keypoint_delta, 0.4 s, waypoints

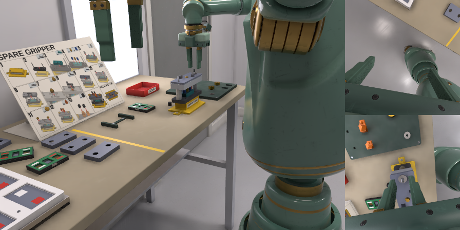R 74 260 1222, 0 100 1, 87 0 -49, 26. L -84 78 532, 0 100 0, 26 0 97, 110. Base. Camera 400, -1 35 94, 100 4 0

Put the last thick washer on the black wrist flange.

R545515541489499491510499504 L500500500 B500500500
